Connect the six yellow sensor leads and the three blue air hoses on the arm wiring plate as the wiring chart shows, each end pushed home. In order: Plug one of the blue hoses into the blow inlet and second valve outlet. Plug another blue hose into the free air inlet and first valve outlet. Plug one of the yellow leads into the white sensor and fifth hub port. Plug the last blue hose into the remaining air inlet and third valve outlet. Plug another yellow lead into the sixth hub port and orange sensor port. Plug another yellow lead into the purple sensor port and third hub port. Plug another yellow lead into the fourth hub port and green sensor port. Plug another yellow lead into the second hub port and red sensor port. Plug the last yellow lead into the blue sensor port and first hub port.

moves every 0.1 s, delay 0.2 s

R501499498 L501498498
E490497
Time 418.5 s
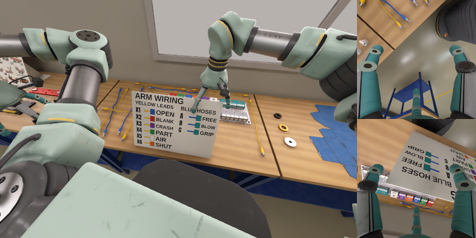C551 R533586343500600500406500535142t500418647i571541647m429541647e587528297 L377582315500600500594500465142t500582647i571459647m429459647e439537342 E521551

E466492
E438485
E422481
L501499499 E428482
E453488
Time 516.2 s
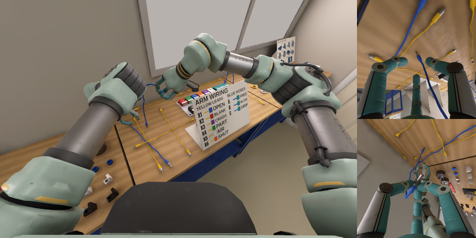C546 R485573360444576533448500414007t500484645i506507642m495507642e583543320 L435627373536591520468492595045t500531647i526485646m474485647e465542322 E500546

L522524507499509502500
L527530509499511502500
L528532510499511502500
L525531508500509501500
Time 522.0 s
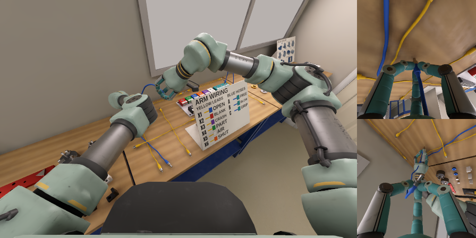C546 R485573360444576533448500414007t500484645i506507642m495507642e583543320 L449646378536592512484493599007t500511644i510494644m490494644e471568320 E500546

Le498531493
Le496530493
Le494530493
R499501498 L498497497e494526493
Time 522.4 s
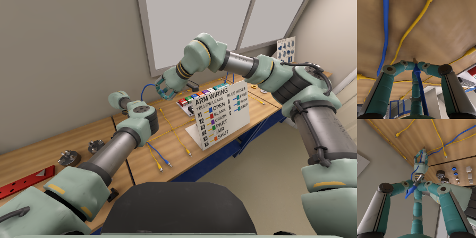C546 R485573360444576533448500414007t500484645i506507642m495507642e583543320 L449646378536592512484493599007t500511644i510494644m490494644e472577318 E500546

R499506497 L494492494500499501500e496516496
R499515495 L487485488499498502500
R500528493 L477475480499496504500
R500539491 L468465473498494505500
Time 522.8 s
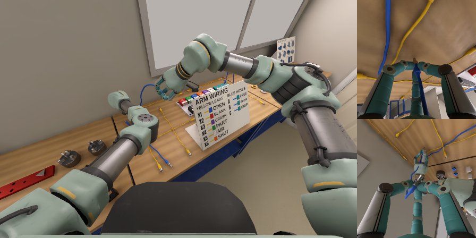C546 R484575360444576533448500414007t500484645i506507642m495507642e583544320 L447644377535593512484493598007t500511644i510494644m490494644e472582316 E500546

R500550489 L460457467497493506500
R500555487 L456453463497492507500
R500558487 L453451461496492507500
R498559487 L454450461496492507500
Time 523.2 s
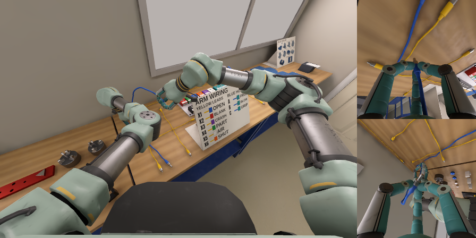C546 R484589357444576533448500414007t500484645i506507642m495507642e584553320 L436633368529595512477494597007t500511644i510494644m490494644e475577317 E500546

R494558490 L459451464496492507500
R487555494e488536499 L467453469496494507500
R478552500 L479455476496495507500
R471548506500500499500 L490458482496497507500
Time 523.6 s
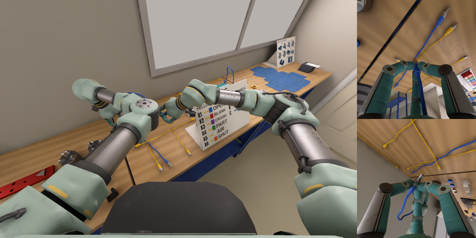C546 R483607354444576533448500414007t500484645i506507642m495507642e584566319 L423618358520597511469495595007t500511644i510494644m490494644e474566320 E500546

R464546510 L499460487496498507500
R460544513 L504462490496499507500e510484498
R458544514 L507462492496499507500e509499497
R457543515 L509462493496500506500e504509498
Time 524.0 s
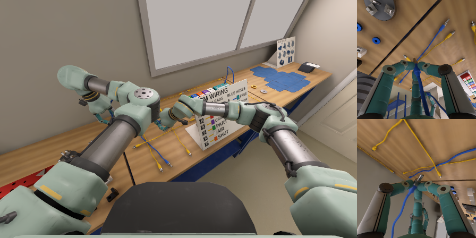C546 R473622357445577533449500414007t500484645i506507642m495507642e574575320 L421606353513599508467497594007t500511644i510494644m490494644e477557320 E500546

R457543515 L509463493496500506500t500474481i470517474m531520471e503513498
R457542515 L509464494496500506500e500511499
R459541514 L508465494496499506500e499504500
R463537513 L507469495497499505500e499502500
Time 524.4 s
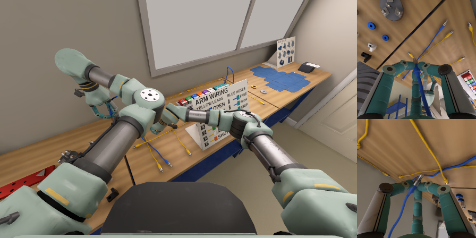C546 R459636362445577533449499414007t500484645i506507642m495507642e558584319 L423595351506600504467498594007t500511644i510493644m490494644e479560319 E500546

R470529511 L505478497
R479521507 L502487498
R488511504
hold
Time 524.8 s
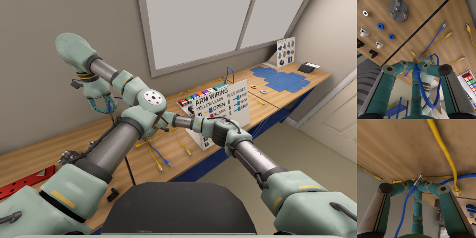C546 R449647366445577533449500414007t500484645i506507642m495507642e544589316 L425588350501600501466499594007t500511644i510493644m490494644e479560319 E500546

L501498499500500500500
hold
hold
hold
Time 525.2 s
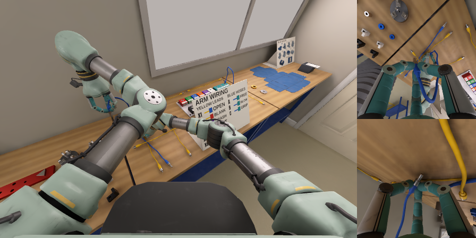C546 R447649367445577533448500414007t500484645i506507642m495507642e541590315 L425588350501600501466500594007t500511644i510493644m490494644e479559319 E500546

L501498498
hold
hold
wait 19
Lt500474482m531521470
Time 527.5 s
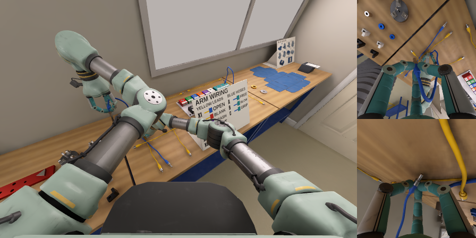C546 R447649367445577533448500414007t500484645i506507642m495507642e541590315 L425587350501600501466500594007t500511644i510493644m490494644e479559319 E500546

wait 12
R501499498t500520489i483487487m517486486 L500497500
Rt500512493i491491493m509491492 L499496501
Rt500497499i507500501m492501501 L498495502500500501500
R501499498t500487501i519507504m480508504 L497494503e495496502
R501500498t500486501i520508504m479509504 L497493504499501501500e495494502
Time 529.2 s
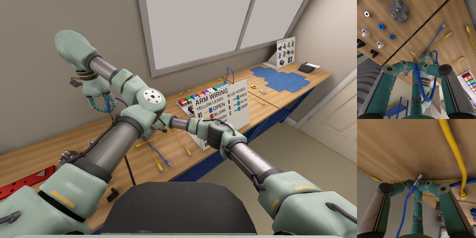C546 R447649367445576533448500414008t500483645i507507642m494507642e541590315 L424587351501600501466500594007t500511644i510493644m490494644e479559319 E500546

Rt500487502i516508504m480508504 L497493504e495493502
Rt500495501i507504502m492503502 Le495495502
Rt500499500i506503502m498501501 L499496501500500501500
Rt500501500i507503502
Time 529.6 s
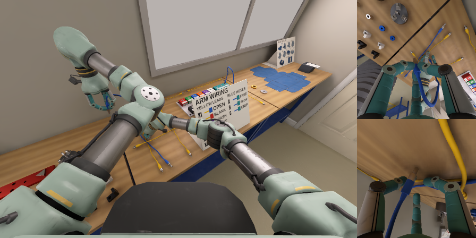C546 R447649367445576533448500414044t500468647i522513645m472516647e541590315 L423585352500600500467500594007t500511644i510493644m490494644e478556320 E500546

Ri507504502
R501499497500499499500t500501500i508504502
R502498497i509505502
R505496496500497496500m500499500
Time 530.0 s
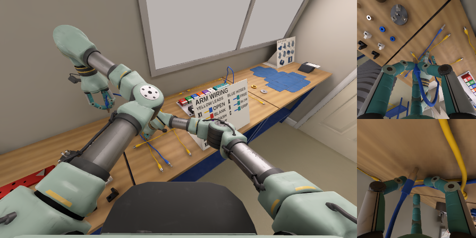C546 R447649367445577533448500414043t500469647i522513645m473516647e541590315 L423585352500600500467500594007t500511644i510493644m490494644e478556320 E500546

R508493495499496492500i510505503
R513489493499493488500
R516485491498491484500i508503502
R517483491498489483500i506501501
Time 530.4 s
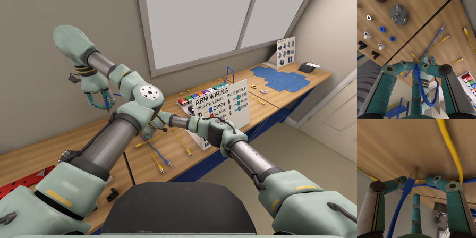C546 R449647366449580531452503412047t500469647i528517647m473515647e541586317 L423585352500600500467500594007t500511644i510493644m490494644e478556320 E500546

R517483492497490484500i497498499
R514486493497491487500i495497499
R510489494498494490500i494497499
R506493495499496494500
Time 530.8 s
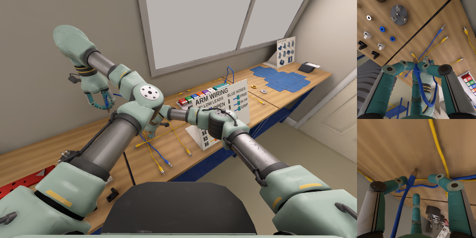C546 R455643364460589524462508408048t500469647i530517648m473515647e541577320 L423585352500600500467500594007t500511644i510493644m490494644e478556320 E500546

R503495497
hold
hold
hold
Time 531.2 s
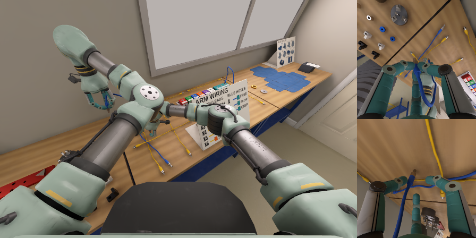C546 R456642363464591522466509406045t500469647i527515647m473515647e540575320 L423585352500600500467500594007t500511644i510493644m490494644e478556320 E500546

Li471517475m531521469
R502498498
R505498494
R510497490
R518496486501499499500
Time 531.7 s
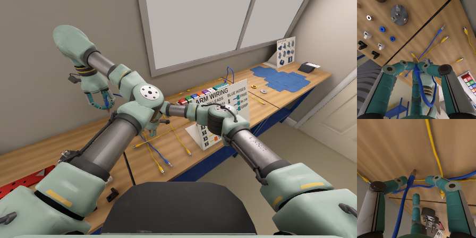C546 R457642363464591522466509406045t500469647i527515647m473515647e540574320 L423585352500600500467500594007t500511644i510493644m490494644e478556319 E500546

R523495485501497499500
R519494495502495499500
R510494507502494499500
R496498517502495499500
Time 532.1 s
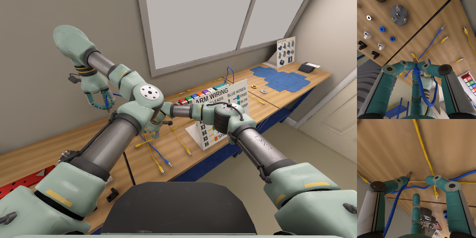C546 R462641360464591522468510406045t500469647i527515647m473515647e547573322 L423585352500600500467500594007t500511644i510493644m490494644e478556320 E500546

R487503521
R483509517501498500500
R486513512t500505500i495497500m505498500
R491511507t500512500i489494500m511494500
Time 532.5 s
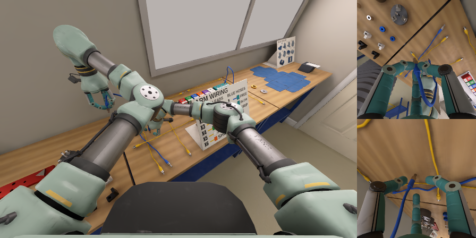C546 R459642365464591522473512405045t500469647i527515647m473515647e542574321 L423585352500600500467500594007t500511644i510493644m490494644e477556319 E500546

R496508503t500509497i488494495m511494495
Rt500503499i497498499m503498499
Rt500503499i496497498m504498498
Rt500515495i483490492m517490492
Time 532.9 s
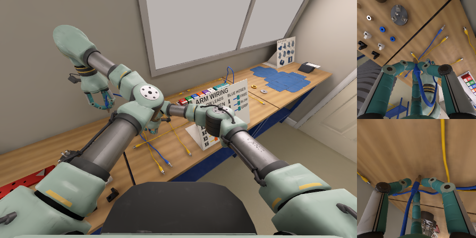C546 R457645367464591522473512404024t500479645i517510645m483510645e538576319 L423585352500600500467500594007t500511644i510493644m490494644e478556320 E500546

Rt500500501i500500501m500500501
Rt500502499i496498499m504498499
Rt500509496i490494494m510494494
Rt500514493i484491490m516491490
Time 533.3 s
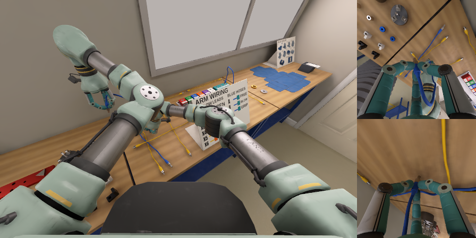C546 R457645368464591522473512404015t500483645i512507644m487507644e538576319 L423585352500600500467500594007t500511644i510493644m490494644e478556320 E500546

Rt500515492i482490488m518490488
Rt500521488i476486481m524486482
hold
hold
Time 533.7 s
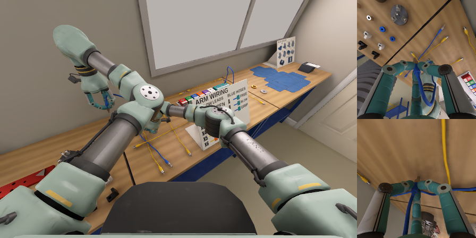C546 R457645367464591522473512404008t500486644i509505643m491506642e538576319 L423585352500600500467500594007t500511644i510493644m490494644e478556320 E500546

Rt500522486i474485478m525484479
Rt500524484i472484476m527483477
Ri472483475
Rm527482476
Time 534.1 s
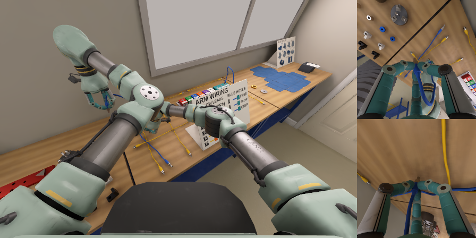C546 R457645367464591522473512404007t500487644i509505643m491507642e538576319 L423585352500600500467500594007t500511644i510493644m490494644e478556320 E500546

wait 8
R502498498
hold
hold
hold
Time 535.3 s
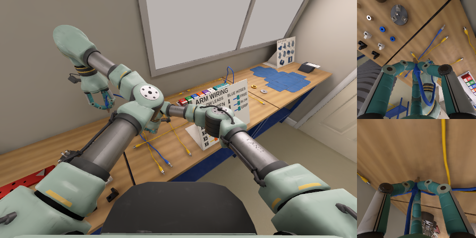C546 R457645367464591522473512405007t500487644i509505643m491506642e538576319 L423585352500600500467500594007t500511644i510493644m490494644e478556320 E500546

R501491498 Le498497501
R501483498
R502468499
R502455499m526481477 L500498498e500497500
R503440499 Le500496500
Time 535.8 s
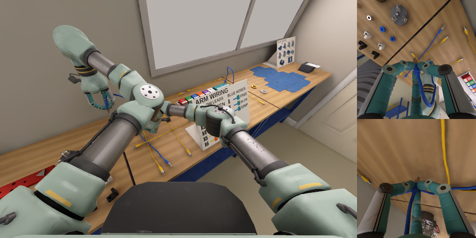C546 R457643367464591522473512404007t500487644i509505643m491506642e539574320 L423585352500600500467500594007t500511644i510493644m490494644e478555319 E500546

R502430499 L499498498
R502423498
R502422498 L499499498e498498501
R502426499 Le498498501
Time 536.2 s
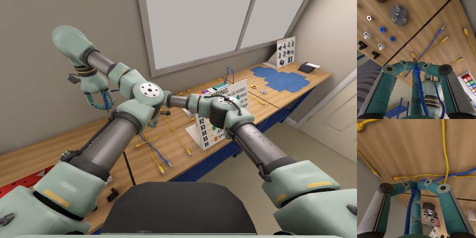C546 R457626368464591522473513405007t500487644i509505643m490506642e542562323 L422585352500600500467500594007t500511644i510493644m490494644e478554319 E500546

R502434499 L500498498
R502448498 L500498498
R502462498
R501477498
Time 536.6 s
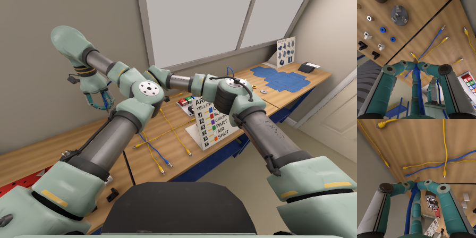C546 R458604368464591522473513405007t500487644i509505643m490506642e543548323 L422585352500600500467500594007t500511644i510493644m490494644e479552319 E500546

R501488499
Rt500525483
hold
hold
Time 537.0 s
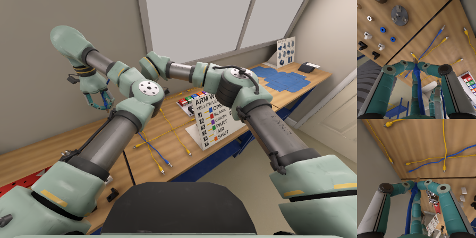C546 R458596368464591522473512405007t500487644i509505643m490506642e542545323 L422585352500600500467500594007t500511644i510493644m490494644e478553319 E500546

hold
hold
R501499498
hold
hold
L501499498
Li471517476m531521469
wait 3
R505496501499502499500 L502498505501499499500
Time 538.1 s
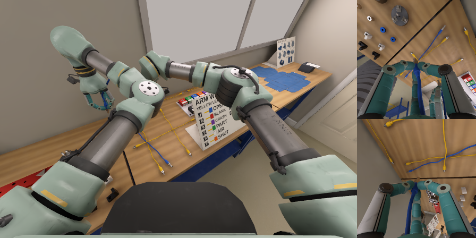C546 R458596368464591522473512404007t500487644i509505643m490506642e542545323 L422585352500600500467500594007t500511644i510494644m490494644e479553319 E500546

R511492503498505498500 L503497513502499498500
R520486508496510496500e499495499 L504495527503497496500e483495505
R529480512495514495500e502483498 L506493540505496494500e476491506
R538475517494519494500e502476497 L507492552506495493500e470487508
R543470520494522493500 L508491560508494491500e462487509
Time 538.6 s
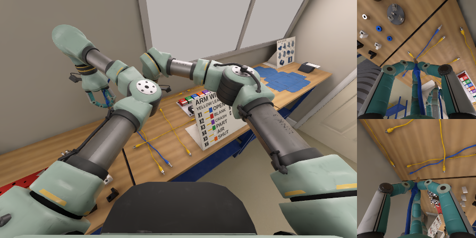C546 R464593371470593522464510407007t500487644i509505643m490506642e543542323 L423584361504600503464499593007t500511644i510494644m491494644e475551320 E500546

R544470520494522492500 L509491560508494491500e458489509
R541472518495521493500 L509491556508494491500
R533477514497517494500 L508493544507495492500
R524483509498513496500m525481478 L506495531505496494500
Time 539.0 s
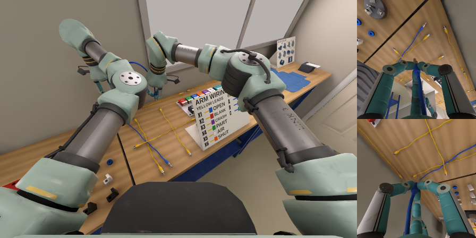C546 R477584377482596521444508418007t500487644i509505643m490506642e544533321 L425582380513599511458495591007t500511644i510494644m491494644e464547323 E500546

R515489504 L504497517
hold
hold
hold
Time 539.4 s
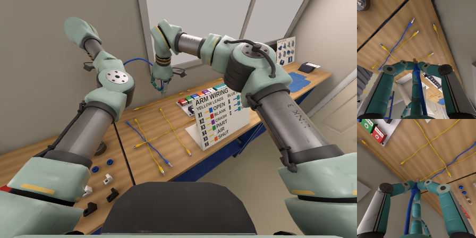C546 R482581379486597521437508422007t500487644i508505643m490506642e544530320 L427581386517598514455495589007t500511644i510494644m491494644e457547324 E500546

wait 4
R501499498 L502498497
R501500498 L502498496
hold
hold
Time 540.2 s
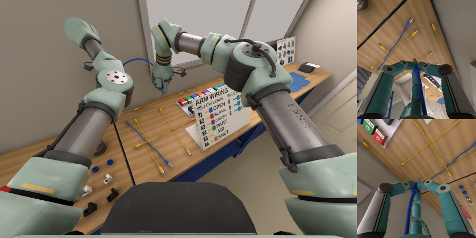C546 R482581380486597521437508423007t500487644i508505643m490506642e544530320 L427581386517598515455494589007t500511644i510494644m491494644e457547324 E500546

R502499498
hold
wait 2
B501498500
B503494501
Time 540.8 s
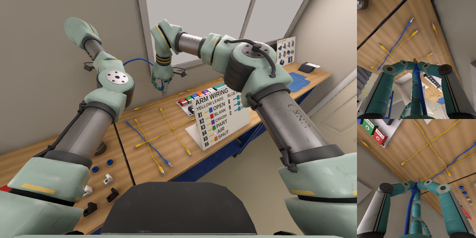C546 R482582380486597521437508423007t500487644i508505643m490506642e544530320 L427581386517598515455494589007t500511644i510494644m491494644e457547324 E500546

B505490502
B508485502
B510480502
B513475503
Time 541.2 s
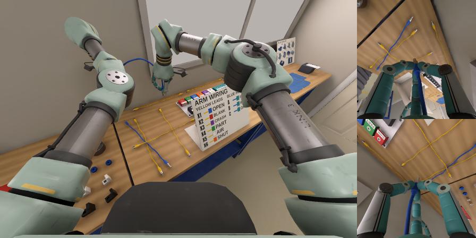C546 R483581380487597522437508423007t500487644i508505643m490506642e545530321 L427581387517597515455494589007t500511644i510494644m491494644e458547324 E500546

B515471504
B517467504
Rt500526482i473483476 B519463505
B521459506
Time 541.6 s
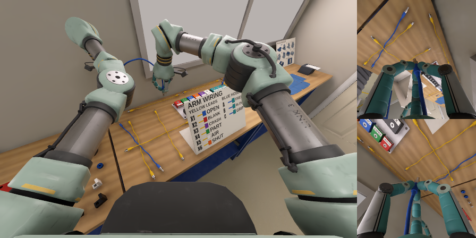C546 R483582380486597521437508423007t500487644i508505643m490506642e543530320 L427581386517598515455494589007t500511644i510494644m491494644e456547323 E500546

B523455506
Lt500473481m531521470 B524452506
R502499498500500500500 B526449507
R502499498 B528446507
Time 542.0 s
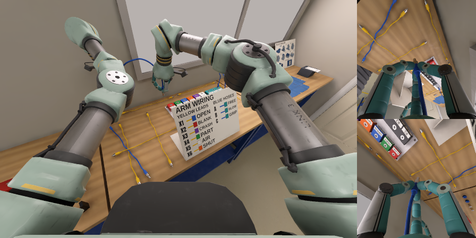C546 R483581380486597521437508423007t500487644i508505643m490506642e545530321 L427581386517597515455494589007t500511644i510494644m491494644e458547324 E500546

B530443508
B531440508
B532437508
B533436508
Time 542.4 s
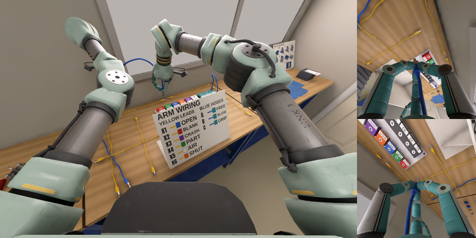C546 R482582380487597521437508423007t500487644i508505643m490506642e544530321 L427581386517597515455494589007t500511644i510494644m491494644e457547324 E500546

B534434509
B535433509
B536432509
B536431509
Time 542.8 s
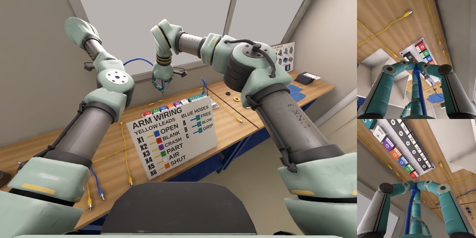C546 R482582380487597521437508423007t500487644i508505643m490506642e544530321 L427581386517598515455494589007t500511644i510494644m491494644e457547324 E500546

L501498498 B536430509
B536430510
B536431510
B535431509
